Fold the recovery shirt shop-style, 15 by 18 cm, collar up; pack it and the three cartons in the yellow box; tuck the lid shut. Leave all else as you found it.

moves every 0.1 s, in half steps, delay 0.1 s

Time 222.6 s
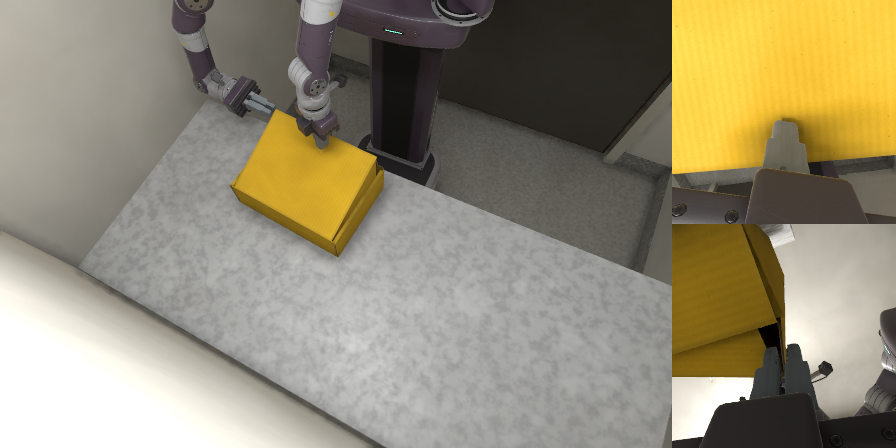C565 R444727438584500446554487583008e411661475 L478718404500600500436500577000e505598420

R486482505
R496488502
R500494502
hold
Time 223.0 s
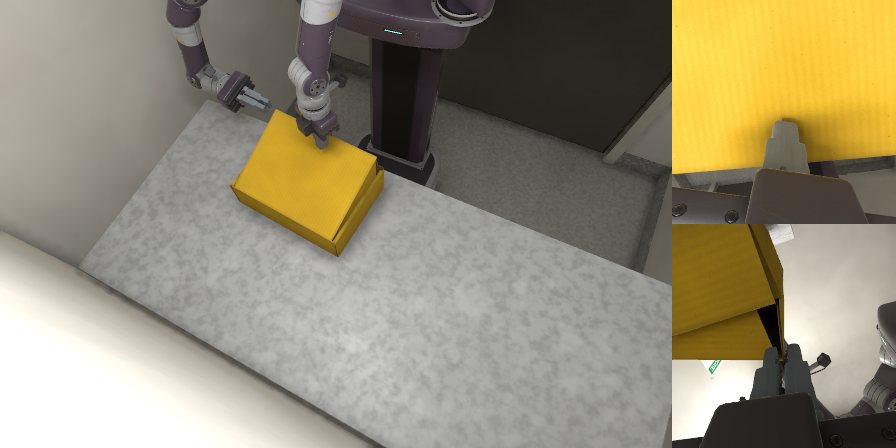C565 R441724440584500446554487583008e409658477 L478718404500600500436500577000e505598420

hold
L502508504
L502510504
L504516504
L504514504
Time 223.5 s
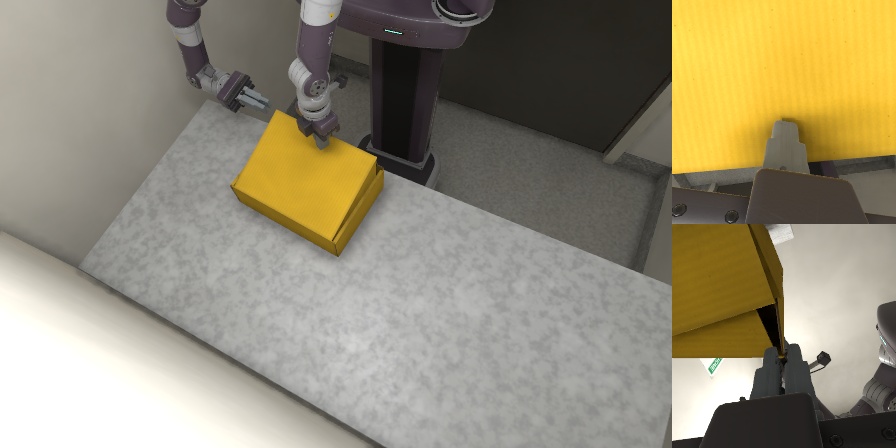C565 R441724440584500446554487583008e409658477 L479719404500600500436500577000e504599420

L504516506
L504518506
L504520506
L504518506
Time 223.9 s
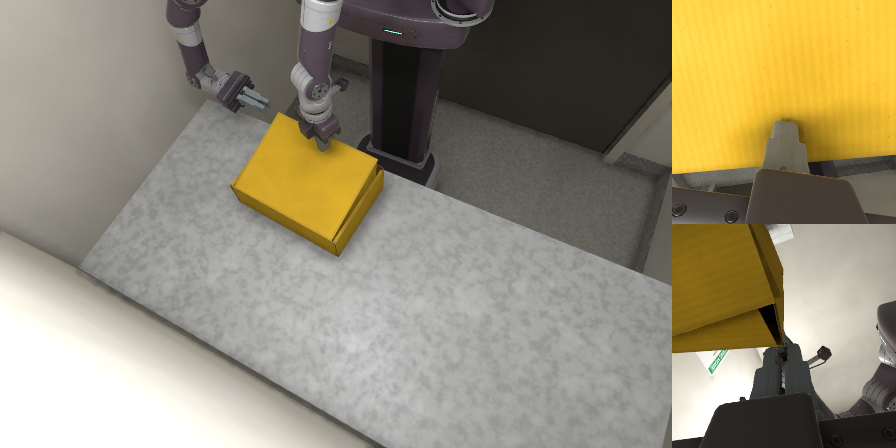C565 R441724440584500446554487583008e409658477 L479723405500600500436500577000e503602420

L504518504
L504518504
L504518504
L504516502
